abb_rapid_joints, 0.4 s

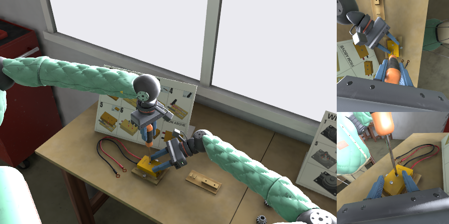R joints -65 114 60 118 164 -64 89, 582 -214 913, -39 83 -40, 91 42 0, 50. L joints 120 11 -92 102 -62 88 -36, 584 -197 1064, 2 0 -100, -81 58 -1, 29. Torso joints 458. Base. Camera -182 -423 1858, 74 15 -65, 21 -98 1
T_ROB_R: MoveAbsJ [-65.1,113.5,59.7,117.9,163.8,-64.1,88.7], vmax, fine, tool0;
T_ROB_R: g_MoveTo 49.8;
T_ROB_L: MoveAbsJ [120.0,10.9,-91.7,101.6,-61.8,87.8,-35.7], vmax, fine, tool0;
T_ROB_L: g_MoveTo 29.0;
Set_torso [457.8];
Set_base [0.0,0.0,0.0];

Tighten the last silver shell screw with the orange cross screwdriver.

T_ROB_R: MoveAbsJ [-65.0,113.5,59.5,118.0,163.5,-64.1,88.8], vmax, fine, tool0;
T_ROB_L: MoveAbsJ [113.0,10.8,-84.5,101.6,-66.4,94.3,-88.0], vmax, fine, tool0;
T_ROB_L: g_MoveTo 19.6;
